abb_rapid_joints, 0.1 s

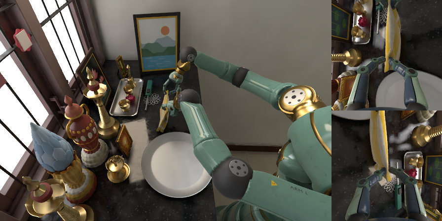R joints 45 64 -17 91 83 -87 8, 443 -346 121, 45 32 -84, 88 -1 47, 1, tips 0 -5 96, 0 8 97. L joints 96 -14 -91 62 -107 55 -104, 443 -252 121, 41 -50 -77, -89 0 -47, 1, tips 0 6 96, 0 -6 97. Torso joints 462. Camera 421 257 644, 4 -69 -72, -100 -4 -1
T_ROB_R: MoveAbsJ [44.6,64.1,-16.6,90.8,83.4,-86.8,7.8], vmax, fine, tool0;
T_ROB_R: g_MoveTo 1.5;
T_ROB_R: Set_thumb [0.0,-4.6,96.1];
T_ROB_R: Set_index [0.0,7.8,97.0];
T_ROB_L: MoveAbsJ [95.8,-14.4,-90.7,62.3,-106.7,54.6,-104.1], vmax, fine, tool0;
T_ROB_L: g_MoveTo 1.0;
T_ROB_L: Set_thumb [0.0,5.9,96.2];
T_ROB_L: Set_index [0.0,-6.0,96.6];
Set_torso [461.7];

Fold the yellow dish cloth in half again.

T_ROB_R: MoveAbsJ [36.3,68.6,-12.6,96.0,86.6,-83.0,9.0], vmax, fine, tool0;
T_ROB_R: g_MoveTo 0.0;
T_ROB_R: Set_thumb [0.0,4.1,91.8];
T_ROB_R: Set_index [0.0,-6.0,90.3];
T_ROB_L: MoveAbsJ [95.7,-13.0,-92.3,69.0,-109.8,54.9,-97.4], vmax, fine, tool0;
T_ROB_L: g_MoveTo 0.0;
T_ROB_L: Set_thumb [0.0,-3.2,91.9];
T_ROB_L: Set_index [0.0,6.5,90.2];
